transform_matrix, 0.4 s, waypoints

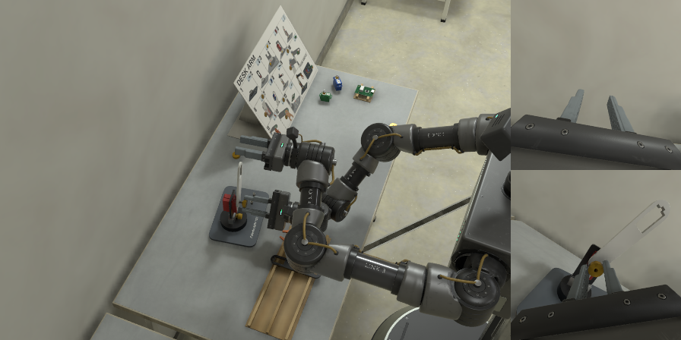R 722 79 117, 98 20 1, 13 -69 71, 26. L 726 76 380, 98 20 4, 21 -95 -25, 44. Base. Camera 176 1032 1657, 30 -55 -78, -90 -43 -3
right matrix: -0.150 0.131 0.980 0.722 0.697 -0.689 0.199 0.079 0.701 0.713 0.012 0.117; gripper: 0.026
left matrix: 0.016 0.207 0.978 0.726 -0.253 -0.946 0.205 0.076 0.967 -0.250 0.037 0.380; gripper: 0.044
base: 0.000 0.000 0.000

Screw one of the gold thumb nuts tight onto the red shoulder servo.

right matrix: -0.111 0.166 0.980 0.734 0.681 -0.706 0.197 0.082 0.724 0.689 -0.034 0.119; gripper: 0.000
left matrix: 0.016 0.207 0.978 0.726 -0.253 -0.946 0.205 0.076 0.967 -0.251 0.037 0.380
